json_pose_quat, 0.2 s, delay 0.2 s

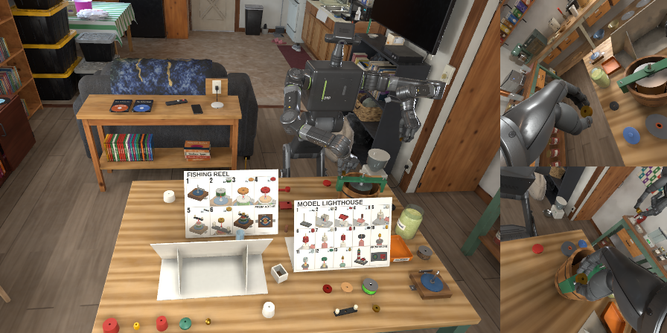R 502 -64 228, -1 1 -100, -50 87 1, 18, tips 15 29 124, 24 59 125, 6 63 126, -10 43 56, -22 42 51. L 422 247 354, 2 0 -100, -100 -5 -2, 19, tips 15 -28 124, 23 -62 125, 6 -62 125, -10 -43 56, -22 -42 51. Base. Camera 1709 -743 1161, -80 15 -58, 14 99 6
{"right": {"position": [0.502, -0.064, 0.228], "rotation": [0.002, 0.258, -0.966, -0.007], "gripper": 0.018, "thumb": [0.015, 0.029, 0.124], "index": [0.024, 0.059, 0.125], "middle": [0.006, 0.063, 0.126], "ring": [-0.010, 0.043, 0.056], "little": [-0.022, 0.042, 0.051]}, "left": {"position": [0.422, 0.247, 0.354], "rotation": [0.008, -0.725, 0.688, -0.005], "gripper": 0.019, "thumb": [0.015, -0.028, 0.124], "index": [0.023, -0.062, 0.125], "middle": [0.006, -0.062, 0.125], "ring": [-0.010, -0.043, 0.056], "little": [-0.022, -0.042, 0.051]}, "base": [0.000, 0.000, 0.000]}

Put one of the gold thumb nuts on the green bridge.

{"right": {"position": [0.504, -0.066, 0.218], "rotation": [0.001, 0.258, -0.966, -0.006], "gripper": 0.003, "thumb": [0.015, 0.044, 0.120], "index": [0.023, 0.054, 0.123], "middle": [0.006, 0.054, 0.122], "ring": [-0.010, 0.042, 0.056], "little": [-0.021, 0.042, 0.051]}, "left": {"gripper": 0.004, "thumb": [0.016, -0.041, 0.121], "index": [0.022, -0.055, 0.123], "middle": [0.006, -0.057, 0.123], "little": [-0.022, -0.041, 0.051]}}
